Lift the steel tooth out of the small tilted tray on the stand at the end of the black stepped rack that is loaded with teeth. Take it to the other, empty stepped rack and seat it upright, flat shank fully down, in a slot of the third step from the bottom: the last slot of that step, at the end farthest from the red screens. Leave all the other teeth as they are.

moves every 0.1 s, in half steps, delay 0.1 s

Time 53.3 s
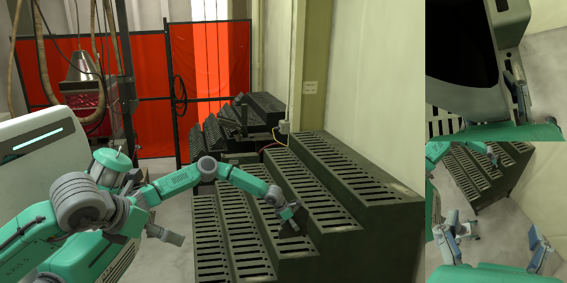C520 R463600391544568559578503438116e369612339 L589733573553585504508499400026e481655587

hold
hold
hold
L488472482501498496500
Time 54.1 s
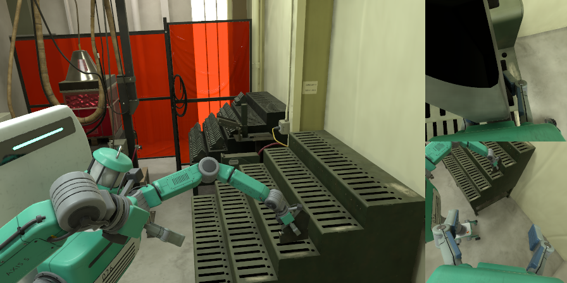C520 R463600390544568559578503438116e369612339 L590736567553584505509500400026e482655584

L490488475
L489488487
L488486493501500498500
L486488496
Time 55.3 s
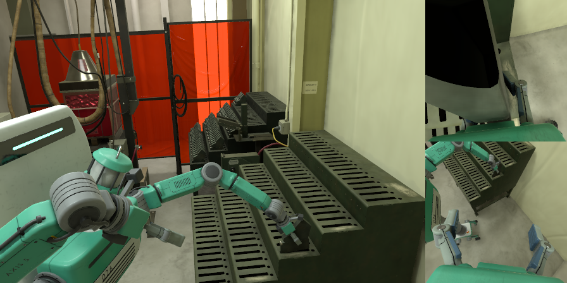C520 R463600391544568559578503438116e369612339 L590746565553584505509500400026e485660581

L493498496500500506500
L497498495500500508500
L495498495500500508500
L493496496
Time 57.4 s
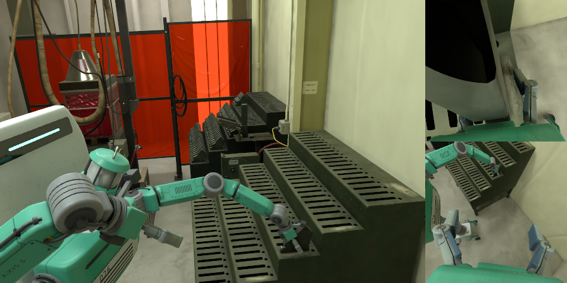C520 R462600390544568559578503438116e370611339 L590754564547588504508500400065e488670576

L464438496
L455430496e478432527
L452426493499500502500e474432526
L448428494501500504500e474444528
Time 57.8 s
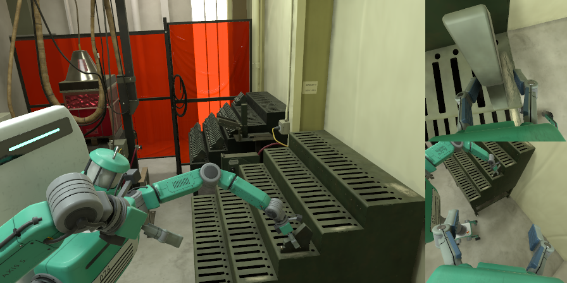C520 R462600390544568559578503438116e370611339 L583742564547588504508500400065e483655583

L444430493500500506500e469450531
L439430494500500506500
L438426494500500506500
L436426493500500508500
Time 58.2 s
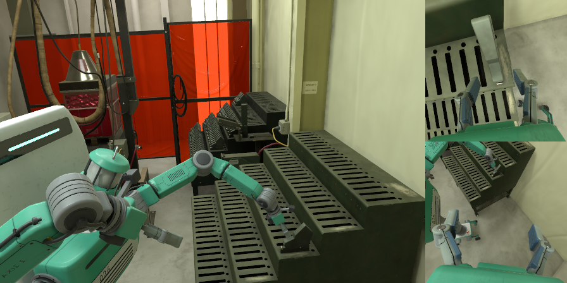C520 R462600390544567559578503438116e370611339 L574730563545589504508500400065e477647589

L445440496
L460458495
L478478498
hold
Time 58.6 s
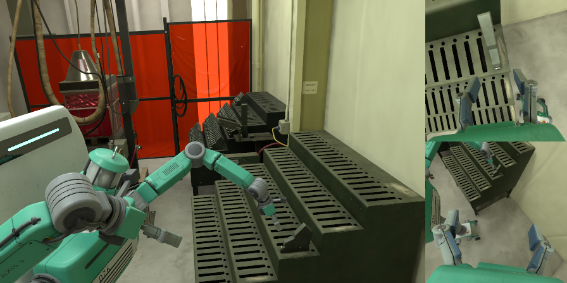C520 R462600390544567559578503438116e370611339 L563718562542591504508500400065e468639596

L498496499499500502500
L498496499499500502500
L496496499
hold
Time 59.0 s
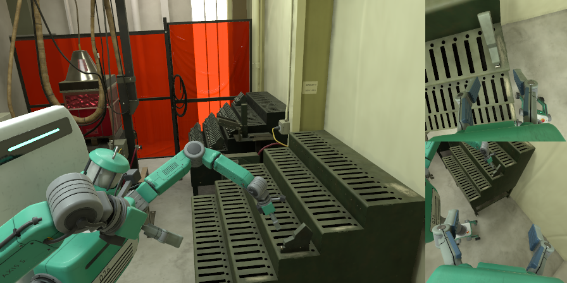C520 R462600390544568559578503438116e370611339 L563717562541591504508500400065e468639596

hold
hold
hold
hold
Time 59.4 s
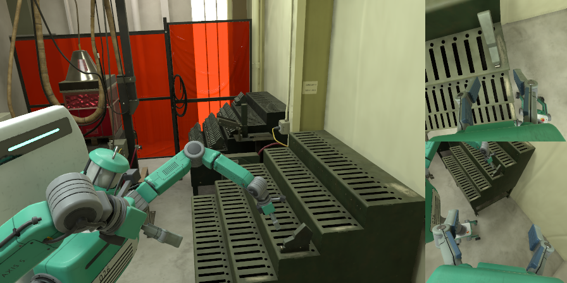C520 R462600390544568559578503438116e370611339 L562717562541591504508500400065e468639596

hold
hold
hold
hold
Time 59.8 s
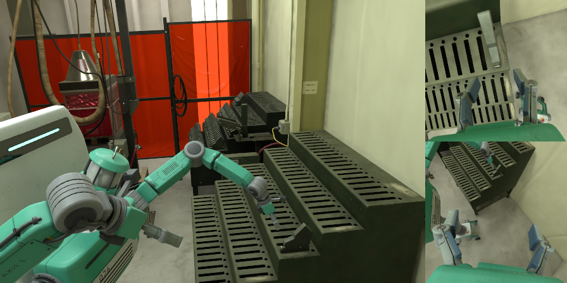C520 R462600390544568559578503438116e370611339 L563718562541591504508500400065e468639596

done
